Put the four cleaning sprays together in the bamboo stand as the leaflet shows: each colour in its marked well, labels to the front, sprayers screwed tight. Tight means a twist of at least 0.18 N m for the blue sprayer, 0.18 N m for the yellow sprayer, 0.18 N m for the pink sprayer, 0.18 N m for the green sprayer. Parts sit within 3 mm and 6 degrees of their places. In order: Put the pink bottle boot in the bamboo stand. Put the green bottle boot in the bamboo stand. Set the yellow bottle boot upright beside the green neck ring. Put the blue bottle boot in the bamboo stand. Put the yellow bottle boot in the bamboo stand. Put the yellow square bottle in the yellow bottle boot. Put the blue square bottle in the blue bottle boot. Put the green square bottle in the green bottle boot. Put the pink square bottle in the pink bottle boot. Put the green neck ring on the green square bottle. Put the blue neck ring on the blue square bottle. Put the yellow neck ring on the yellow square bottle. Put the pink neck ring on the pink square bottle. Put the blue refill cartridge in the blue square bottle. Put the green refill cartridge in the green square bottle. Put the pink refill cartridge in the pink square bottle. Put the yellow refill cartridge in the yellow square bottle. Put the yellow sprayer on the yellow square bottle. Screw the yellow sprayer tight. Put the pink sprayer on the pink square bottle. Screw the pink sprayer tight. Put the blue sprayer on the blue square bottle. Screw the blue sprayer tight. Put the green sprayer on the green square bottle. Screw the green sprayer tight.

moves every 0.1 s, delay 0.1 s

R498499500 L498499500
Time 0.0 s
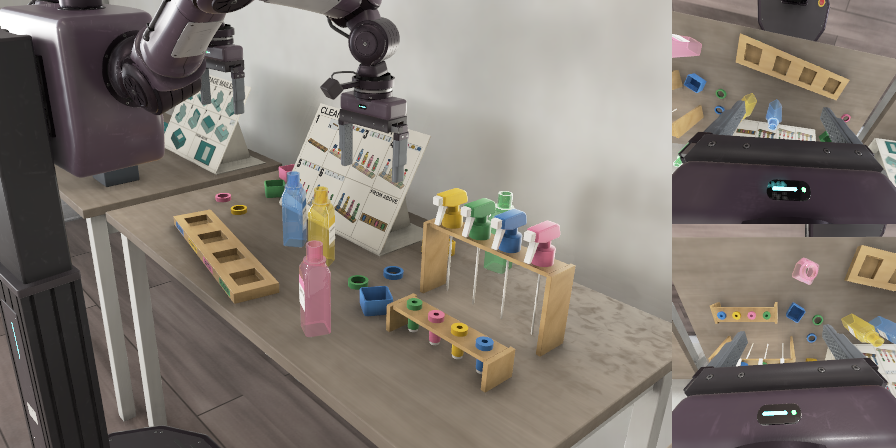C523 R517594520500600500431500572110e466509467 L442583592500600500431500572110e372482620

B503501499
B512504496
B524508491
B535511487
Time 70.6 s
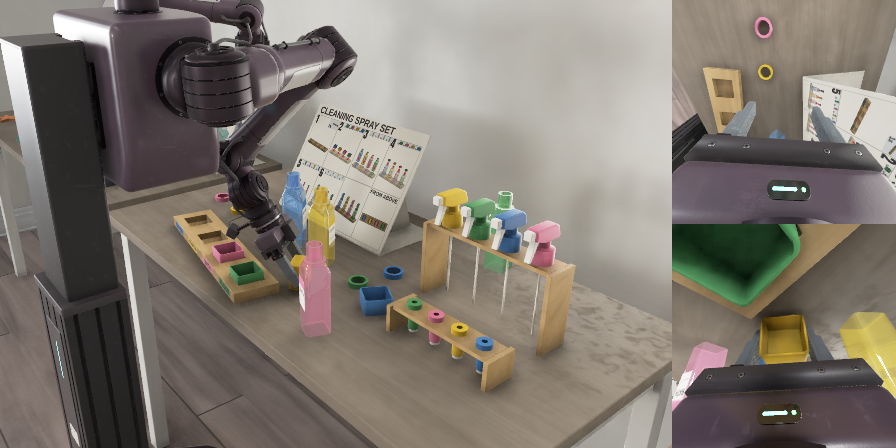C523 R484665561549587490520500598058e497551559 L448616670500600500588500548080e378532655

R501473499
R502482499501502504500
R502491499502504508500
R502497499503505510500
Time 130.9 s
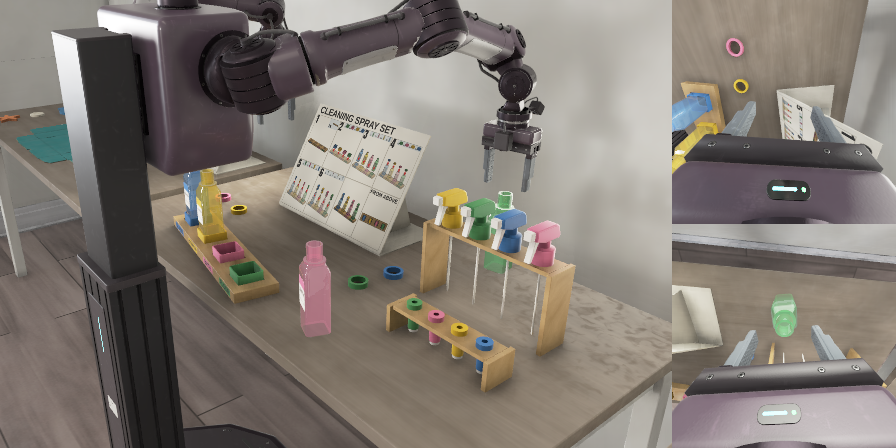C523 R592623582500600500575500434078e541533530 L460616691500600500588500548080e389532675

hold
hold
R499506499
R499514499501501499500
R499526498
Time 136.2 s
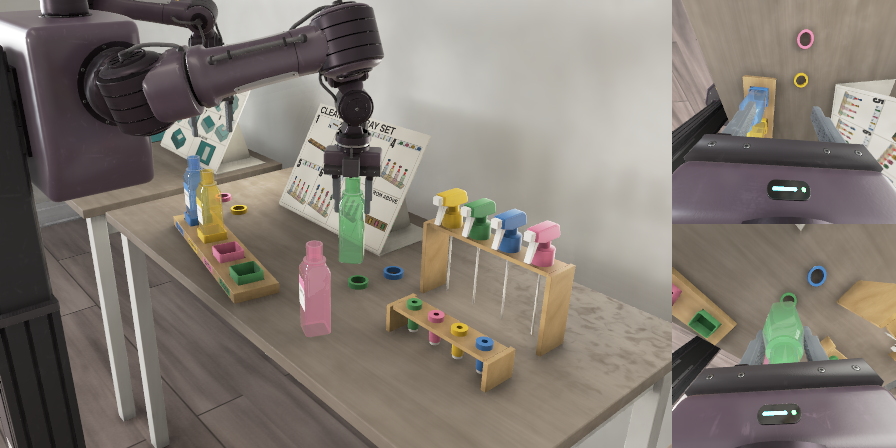C523 R508629559500600500599500488050e503535489 L420616658500600500588500548080e349532643

B476500501
B489500500
hold
hold
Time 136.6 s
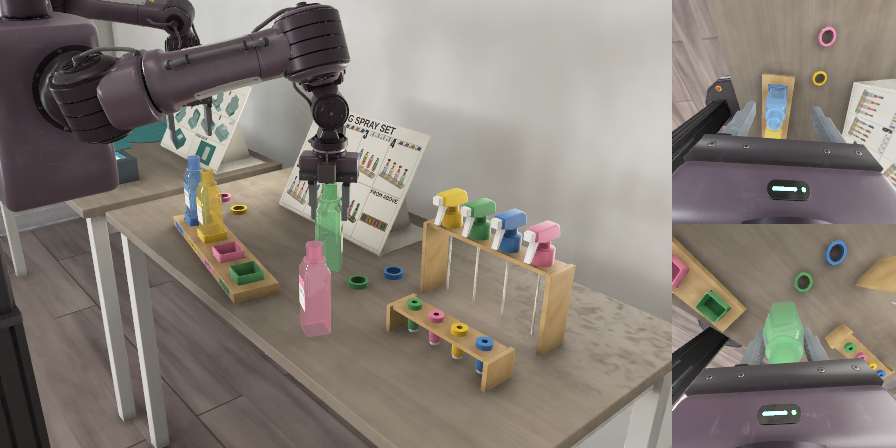C523 R498628551500600500599500488050e494535482 L410616650500600500588500548080e341532635

hold
hold
hold
hold
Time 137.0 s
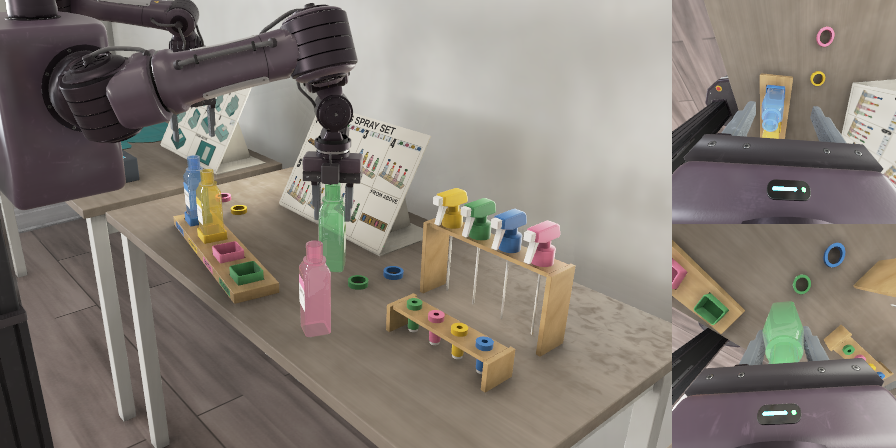C523 R499629552500600500599500488050e494535482 L411616651500600500588500548080e340532635

hold
hold
hold
R486499501500495500500
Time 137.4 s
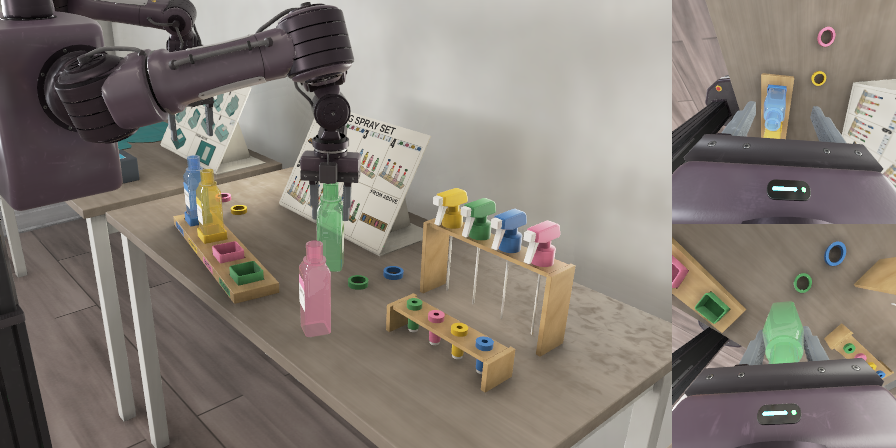C523 R499629552500600500599500488050e494535482 L411616651500600500588500548080e340532635

R471500504500489500500
R460501507500485500500
R455501509500483500500
R453502510500482500500
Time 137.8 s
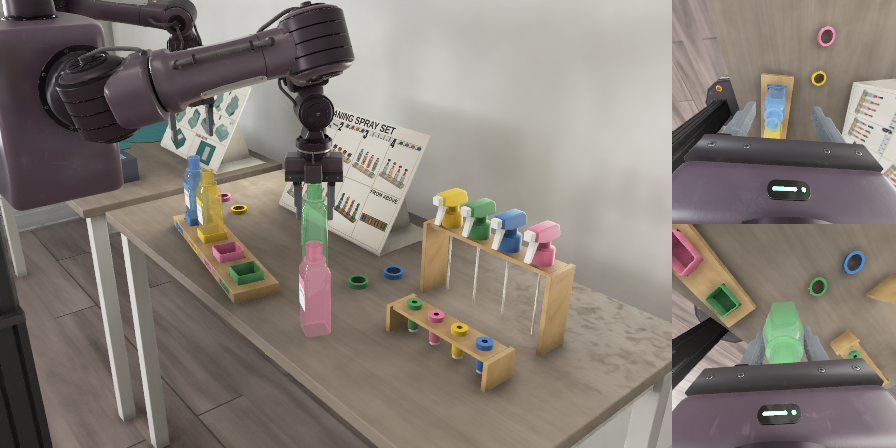C523 R488629554500600500600500502050e494534485 L411616651500600500588500548080e340532635

R453502509501482500500
R453502509501483500500
R454502507500483501500
R462502506500485501500e492497524
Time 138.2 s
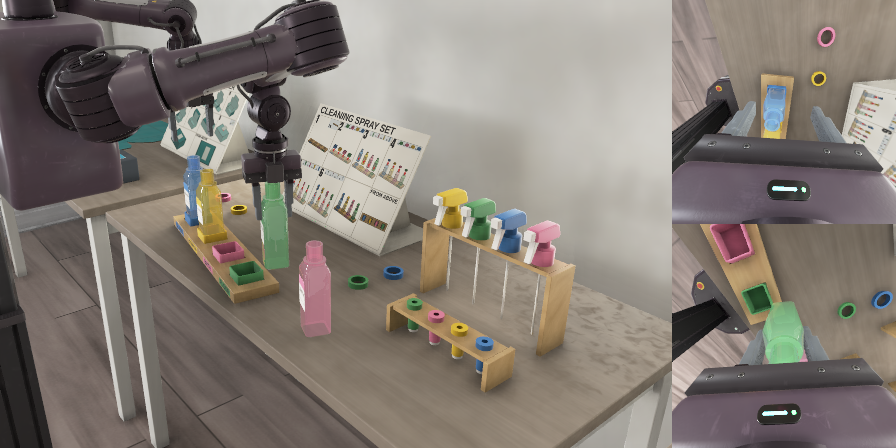C523 R465631559500600500595500533050e491534497 L411616651500600500588500548080e340532635

R472503505500489500500e493498520
R483502503500494500500
R491500500500497500500
hold
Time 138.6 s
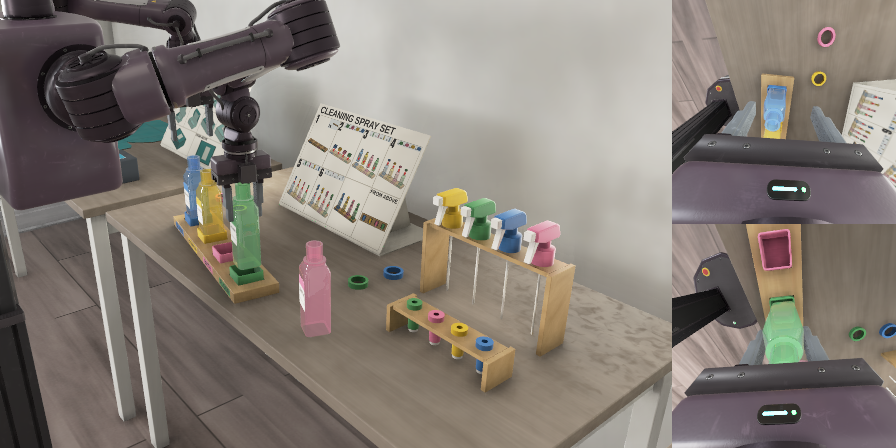C523 R454632562500600500589500546050e489534503 L411616651500600500588500548080e340532635

hold
hold
hold
hold
hold
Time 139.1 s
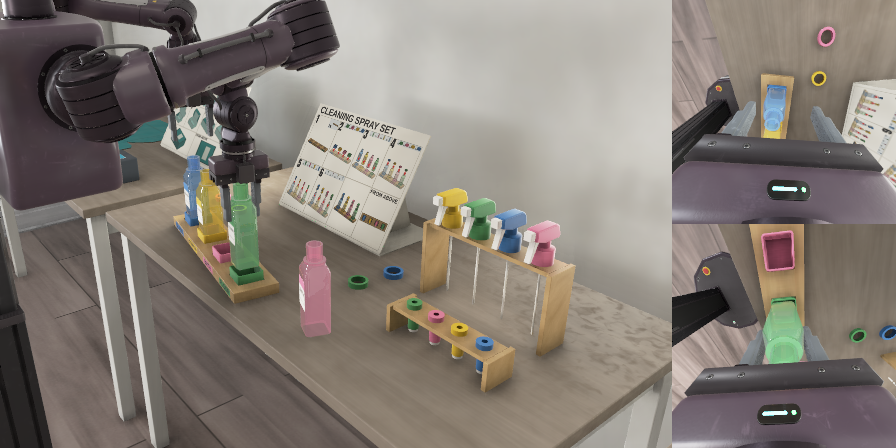C523 R453632562500600500589500547050e489534503 L411616651500600500588500548080e340532635

hold
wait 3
R500501498
R500504497
R500506497
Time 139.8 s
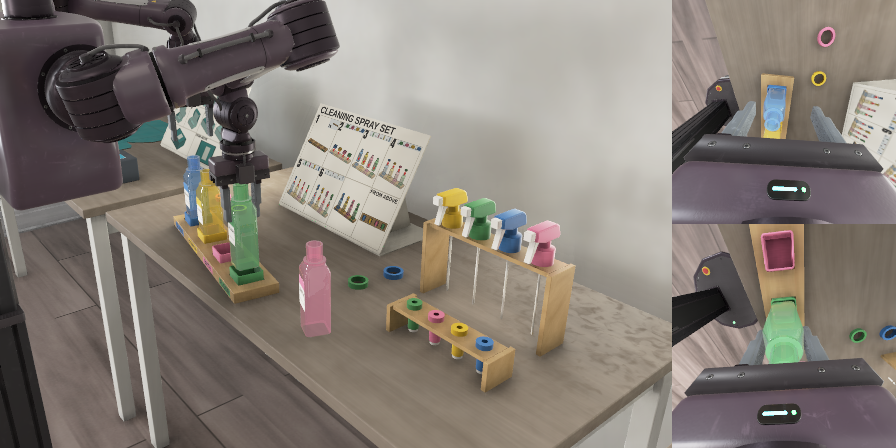C523 R454633561500600500589500546050e489534504 L411616651500600500588500548080e340532635

R500509498
R500516498
R500521499501499500500
R500516499
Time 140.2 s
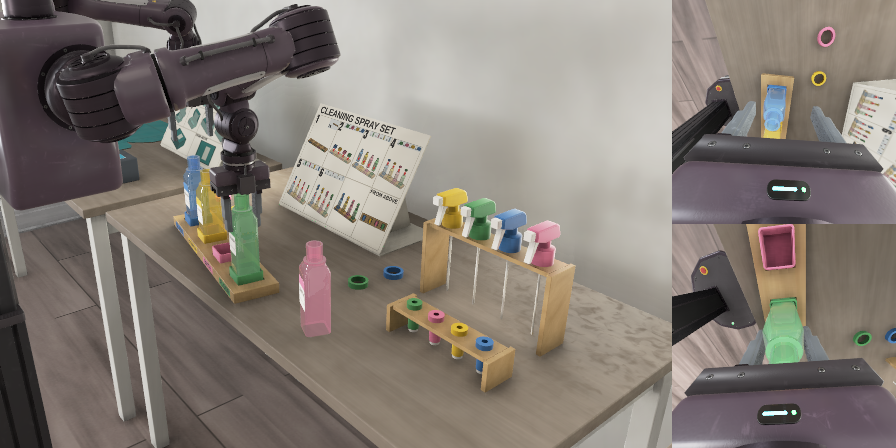C523 R454639561500600500588500547050e489537504 L411616651500600500588500548080e340532635

R499507498
hold
hold
hold
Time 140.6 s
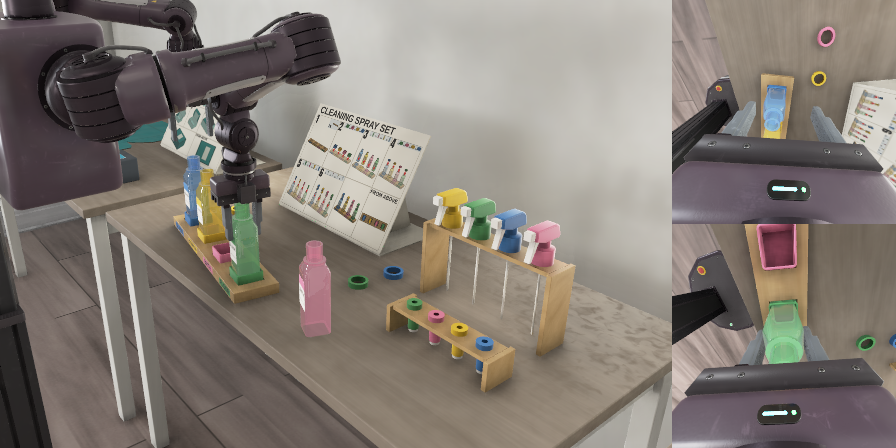C523 R454643561500600500588500547050e489540505 L411616651500600500588500548080e340532635

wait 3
R500500498
hold
hold
R501500498500500500528
hold
hold
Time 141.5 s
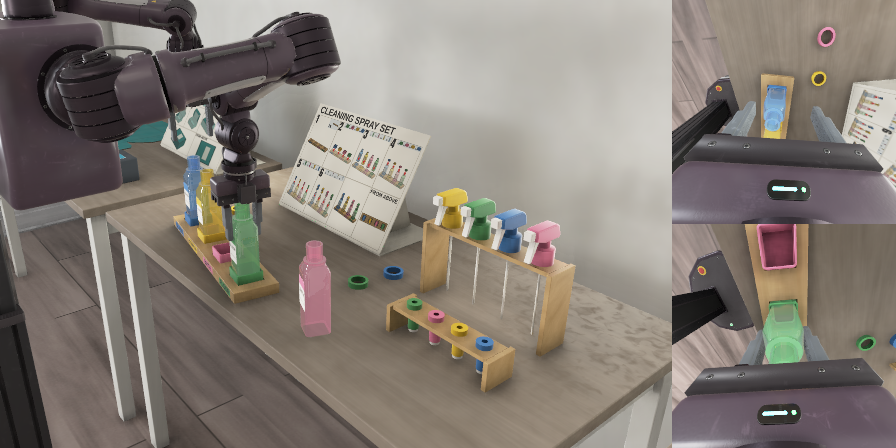C523 R454643561500600501588500547050e489540505 L411616651500600500588500548080e340532635

hold
hold
R499500499
hold
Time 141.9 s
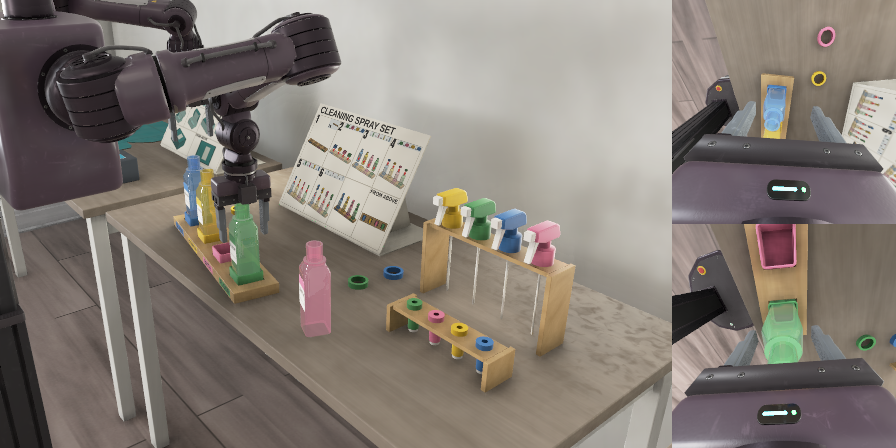C523 R454643561500600500588500547078e489540505 L411616651500600500588500548080e340532635

hold
R500491498
R500478498
R500464499
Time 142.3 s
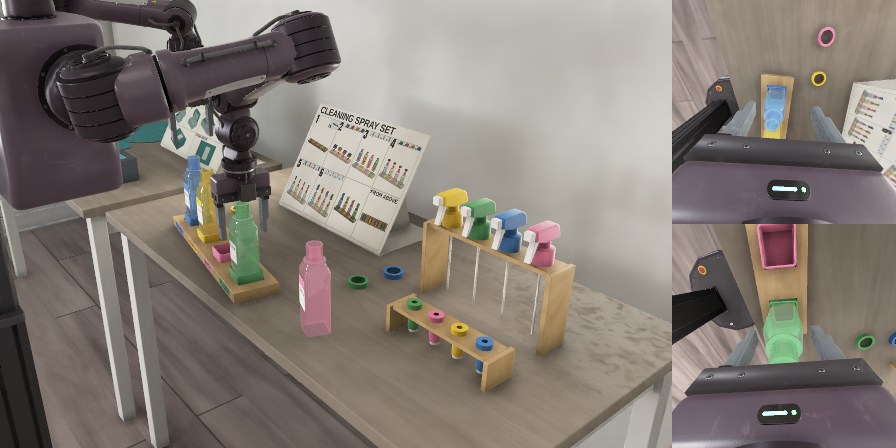C523 R454638561500600501588500547078e489538504 L411616651500600500588500548080e340532635

R499454499e496471491
R502453495499501500500e493463488
R509460488499502500500e495469480
R518471479500502500500e502482469
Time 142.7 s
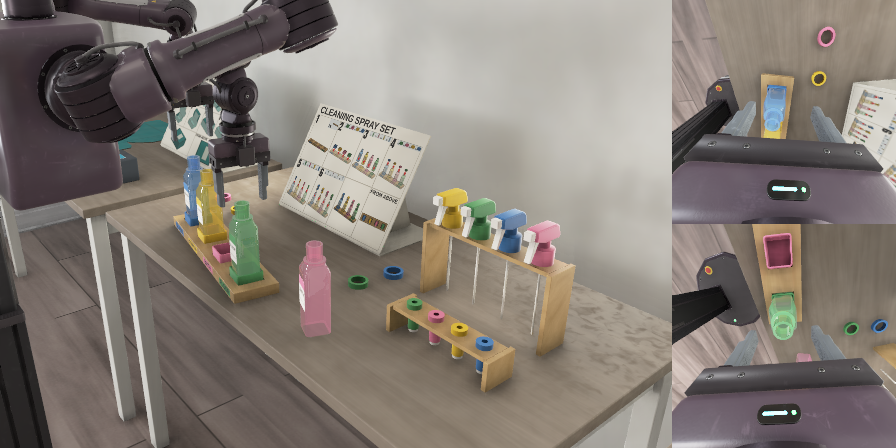C523 R455621560500600500589500546078e488527500 L411616651500600500588500548080e340532635

R527483469500503500500e504487460
R533494462500505500500e502490456
R534503460500505500500e503499456
R533508461499505500500
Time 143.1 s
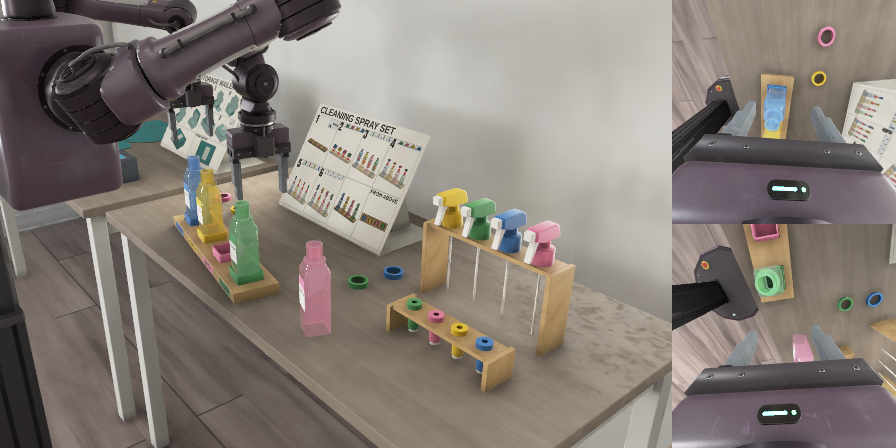C523 R469615544500600501592500540078e489520476 L411616651500600500588500548080e340532635

R532510462499505500500
R532511462500505500500
R533511462500505500500
R530510465500504500500
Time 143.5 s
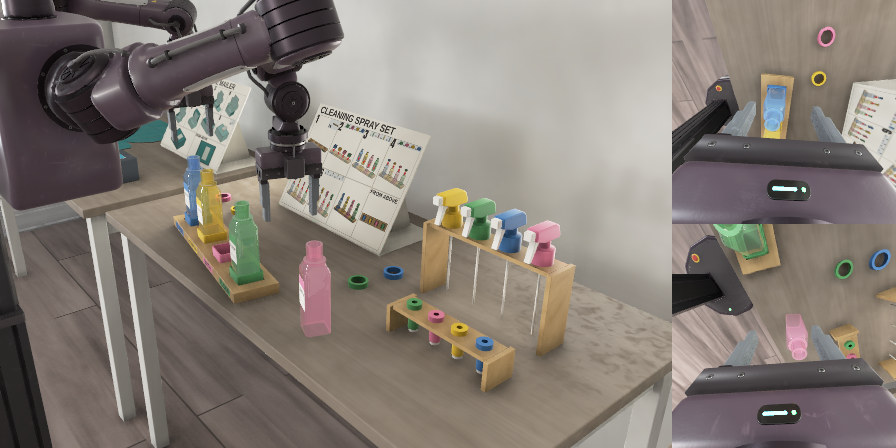C523 R482620529500600500594500534078e490525462 L411616651500600500588500548080e340532635

R523507472500503499500
R515505481499502499500
R508502490
R503500496500501500500
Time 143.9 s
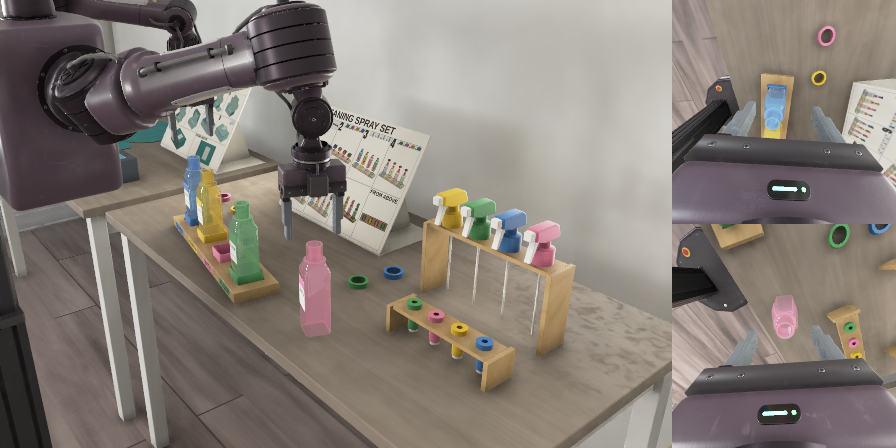C523 R492623518500600500595500530078e488531448 L411616651500600500588500548080e340532635

hold
R499500499
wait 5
R499499500
hold
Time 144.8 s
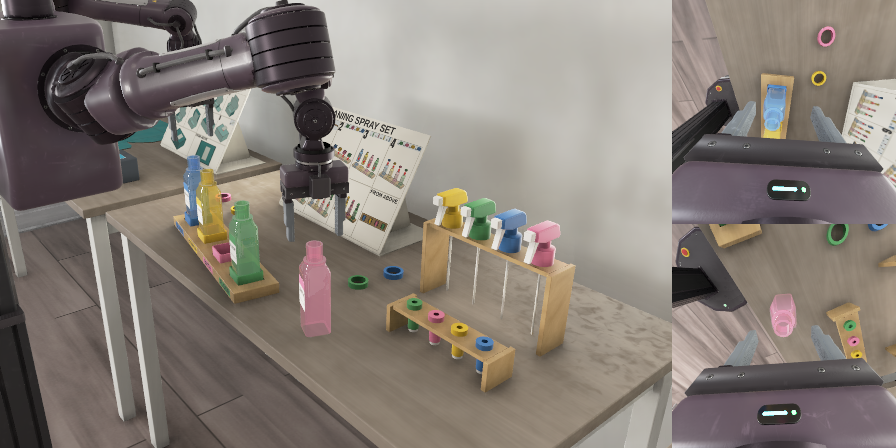C523 R492623518500600500596500529078e488532448 L411616651500600500588500548080e340532635

hold
hold
R498506499500499499500
R498515500
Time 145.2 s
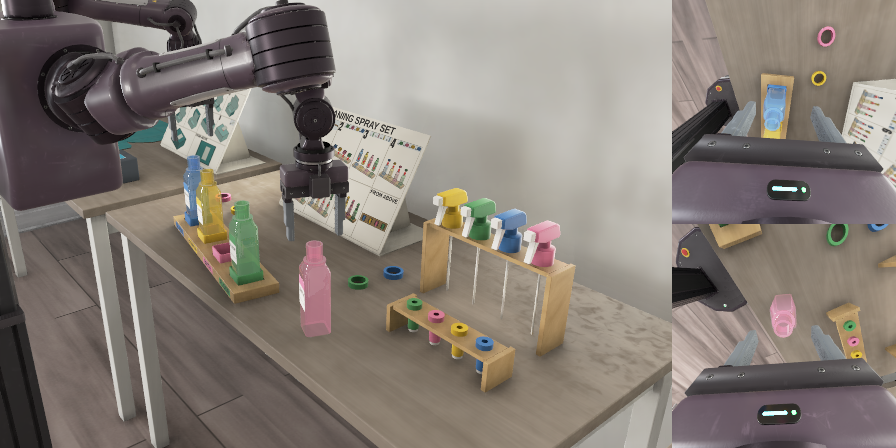C523 R492623519500600500596500530078e488531448 L411616651500600500588500548080e340532635

R498526500500499500500
R499535499
R500539499e508523509
R500537499e507528506
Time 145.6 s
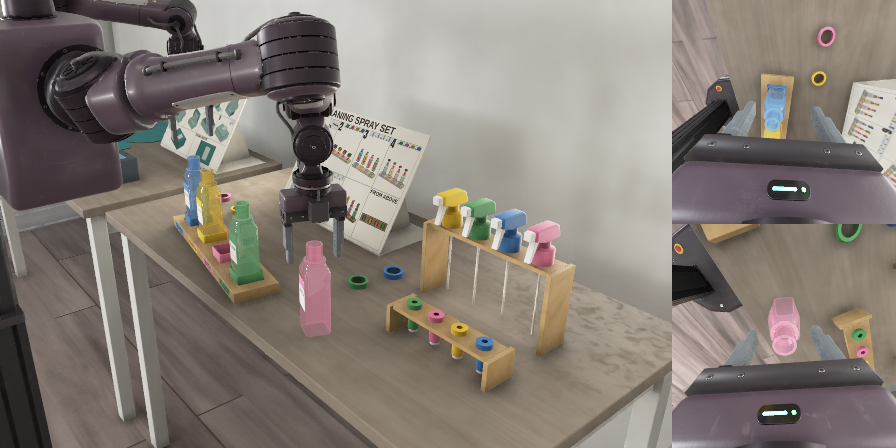C523 R492639519500600499595500531078e491538452 L411616651500600500588500548080e340532635

R499524499e505518506
R499509499e502506503
hold
hold
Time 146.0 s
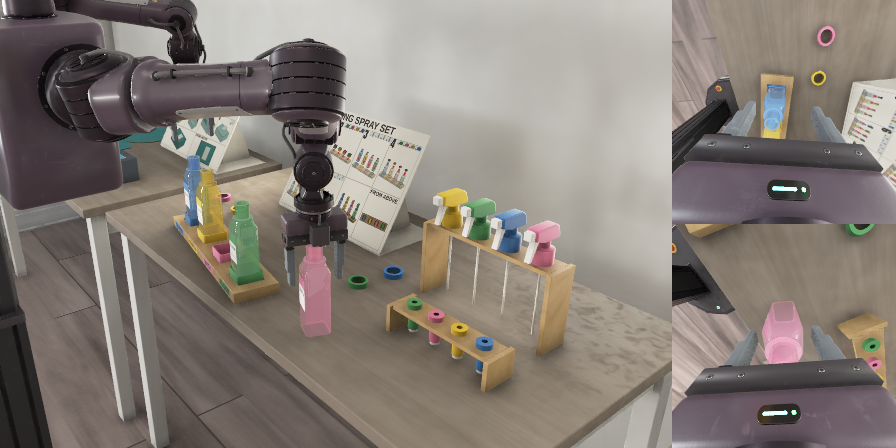C523 R492646519500600500595500531078e492543453 L411616651500600500588500548080e340532635

hold
hold
R499500499500500500465
hold
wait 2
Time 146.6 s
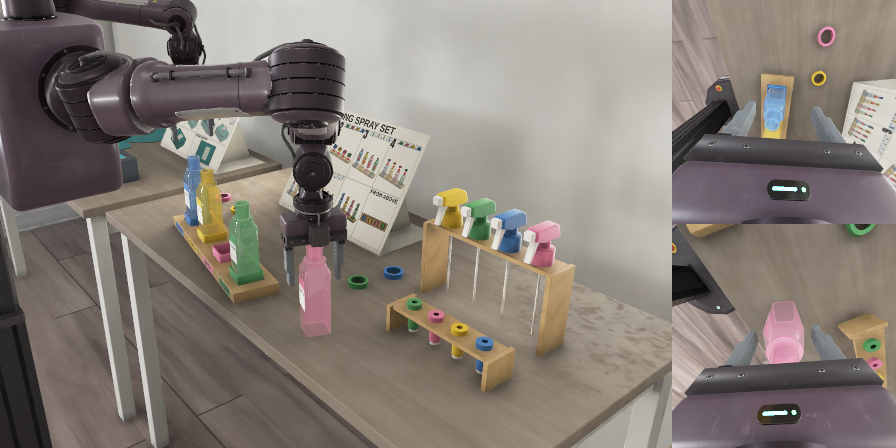C523 R492646519500600500595500531072e492543453 L411616651500600500588500548080e340532635

hold
hold
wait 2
R500498500
R499489503500500500490
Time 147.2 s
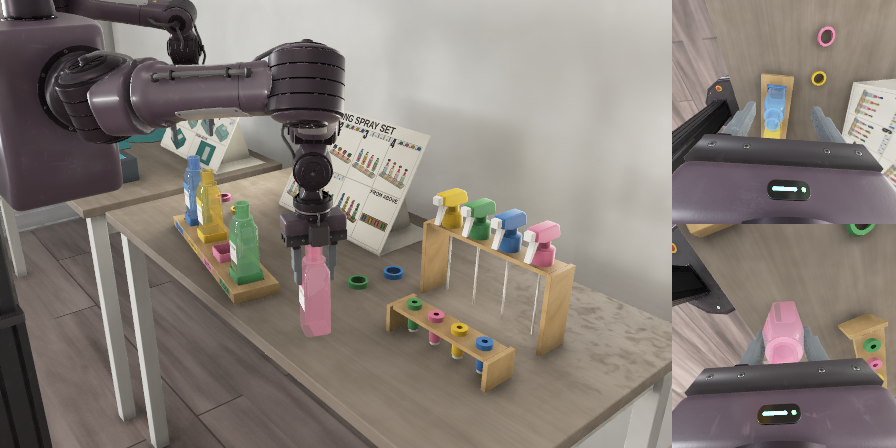C523 R492646519500600500595500531050e492543453 L411616651500600500588500548080e340532635

R498480509
R497481523500499500500
R496485538500498500500
R495489546500497500500
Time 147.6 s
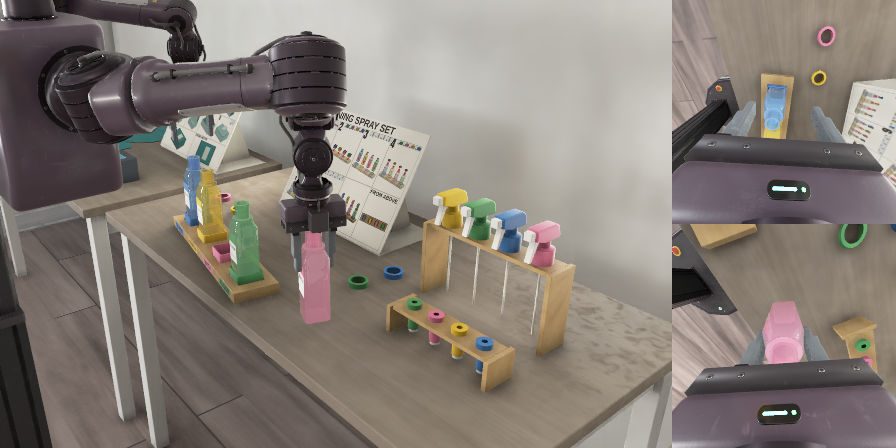C523 R491640524500600500595500531050e493540457 L411616650500600500588500548080e340532635

R493492549500497499500
R491493549500498499500
R490493547501498500500
R487492546501497500500e494495547
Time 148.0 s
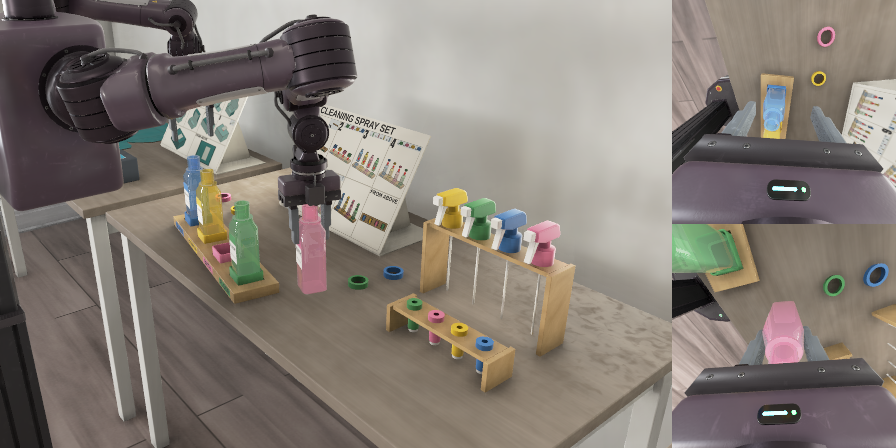C523 R488636548500600499594500535050e495538483 L411616651500600500588500548080e340532635

R484492545501497500500
R479493544501497500500
R474494540500498500500
R469493536500498500500
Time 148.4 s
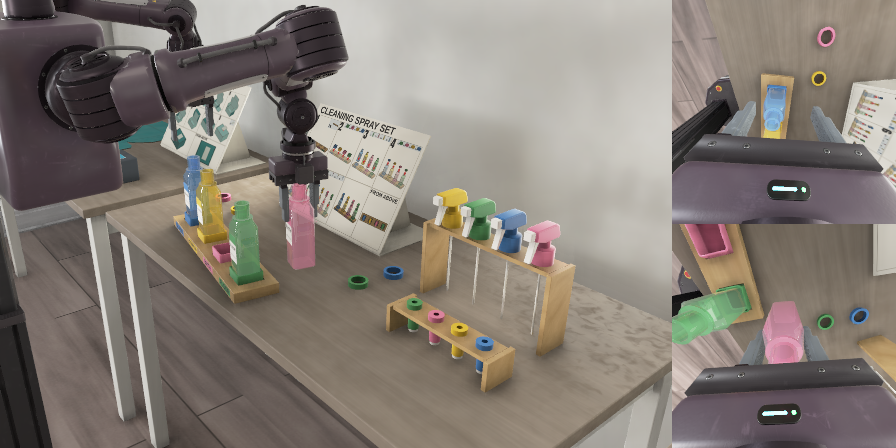C523 R481633566500600500592500539050e491537498 L411616651500600500588500548080e340532635

R464493531501497500500
R459494525501497500500e482497532
R456496519500497500500e478491532
R453498513e479494528
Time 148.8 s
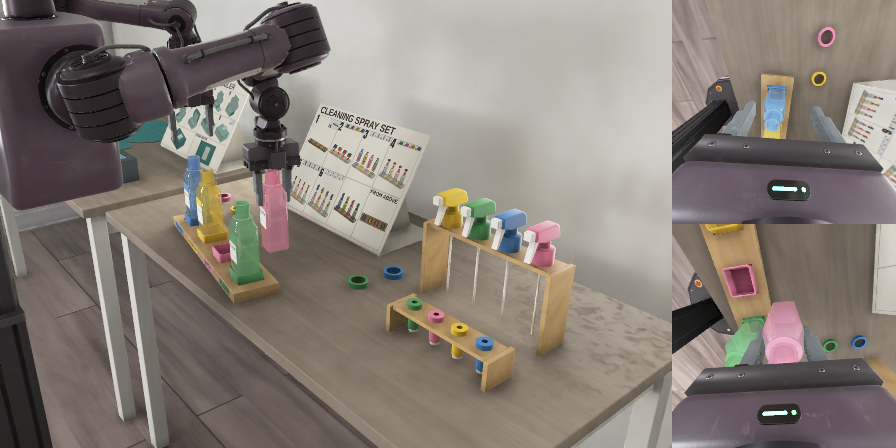C523 R463631582500600499590500543050e481535518 L411616651500600500588500548080e340532635

R453501508501498500500e482502524
R461502504501498500500e486503518
R471502501500498500500
R482501499
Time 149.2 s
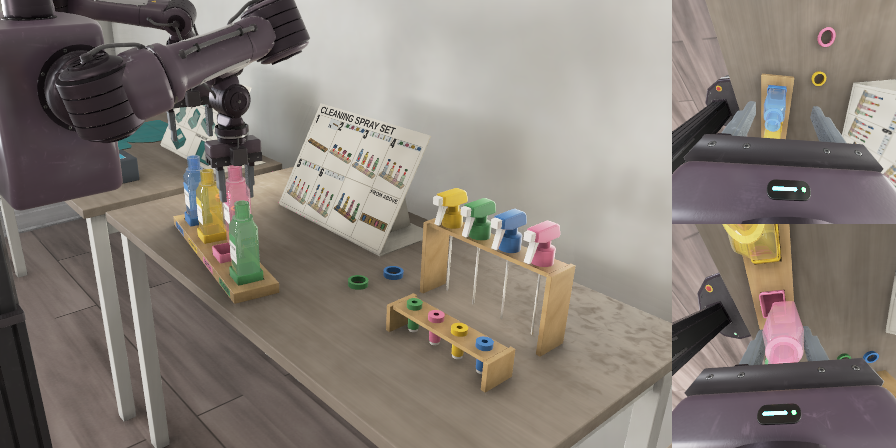C523 R446632586500600500589500546050e476535524 L411616651500600500588500548080e340532635

R491500498
R497499498
R499499498
hold
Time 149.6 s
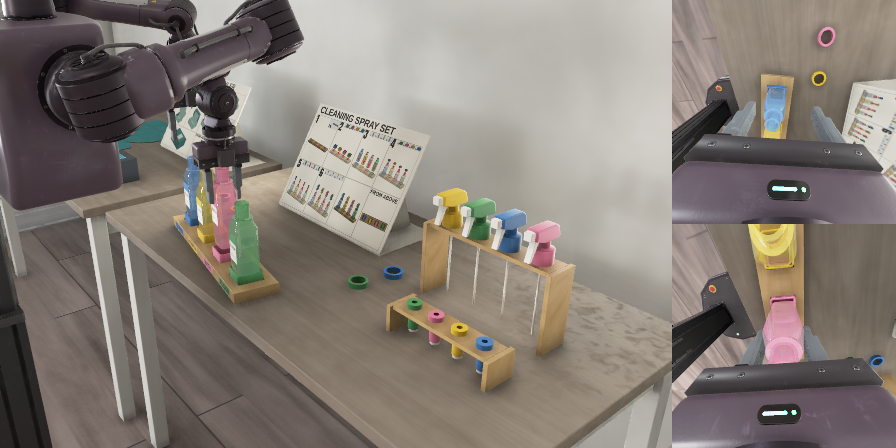C523 R440632586500600499588500547050e474536526 L411616651500600500588500548080e340532635

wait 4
R501498498
hold
R500499498
hold
